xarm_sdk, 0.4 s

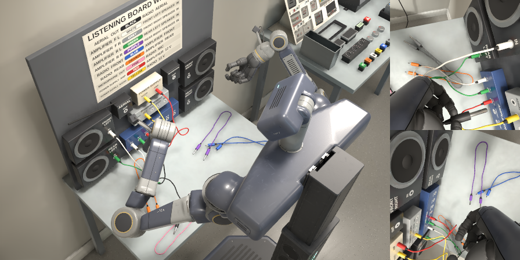R 477 -240 381, 38 92 -10, 9 -14 -99, 12, tips 17 27 107, 17 66 108, 6 43 74, -10 40 66, -21 39 60. L 494 113 294, 50 -67 -55, -1 -64 77, 2, tips 17 -34 107, 18 -55 109, 7 -45 62, -10 -43 55, -22 -42 51. Base. Camera -272 718 1571, 42 -45 -79, -71 -70 2
right.set_servo_cartesian([477.4, -240.5, 380.5, -95.7, -7.6, -21.9])
right.set_gripper_position(110)
right.move_thumb(17.5, 27.4, 106.7)
right.move_index(17.3, 66.2, 108.2)
right.move_middle(6.2, 43.4, 73.9)
right.move_ring(-9.7, 40.2, 65.9)
right.move_little(-21.0, 39.4, 59.6)
left.set_servo_cartesian([494.1, 112.6, 293.6, 125.7, -19.4, 23.6])
left.set_gripper_position(13)
left.move_thumb(17.0, -33.9, 106.8)
left.move_index(18.4, -55.5, 109.2)
left.move_middle(6.8, -45.3, 61.9)
left.move_ring(-10.1, -43.1, 55.3)
left.move_little(-21.9, -42.4, 50.5)
base.move(0.0, 0.0, 0.0)

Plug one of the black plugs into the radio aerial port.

right.set_servo_cartesian([477.6, -240.4, 380.4, -95.7, -7.6, -21.9])
right.set_gripper_position(105)
right.move_thumb(17.6, 28.1, 107.2)
right.move_index(17.2, 65.9, 108.1)
right.move_middle(6.2, 43.2, 73.8)
right.move_ring(-9.7, 40.2, 65.2)
right.move_little(-21.6, 39.5, 58.9)
left.set_servo_cartesian([566.3, 91.7, 263.3, 125.7, -18.9, 25.6])
left.set_gripper_position(0)
left.move_thumb(19.0, -46.9, 99.8)
left.move_index(21.4, -41.5, 100.3)
left.move_middle(6.8, -44.5, 62.6)
left.move_ring(-10.7, -42.8, 55.7)
left.move_little(-21.4, -42.4, 50.6)
